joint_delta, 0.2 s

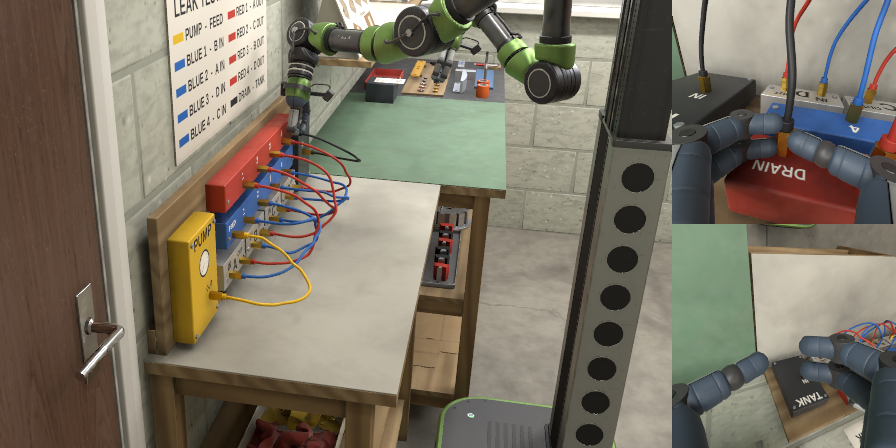R joints 43 -13 137 -2 -100 -135, 332 -380 1141, 23 38 -90, -16 92 35, 24, tips 0 -21 130, 12 20 130, -12 20 131. L joints -31 47 40 -28 -99 -58, 644 -76 1057, 8 -17 -98, 0 99 -17, 4, tips 0 11 125, 12 -9 130, -12 -11 131. Torso joints 836. Base. Camera 213 1700 1614, 17 -90 -40, -98 -19 2

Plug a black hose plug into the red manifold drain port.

R499501499499500501501t500500500i500500500m500500500 L501500500501500502496t500495498i500506497m500505498 B500500500
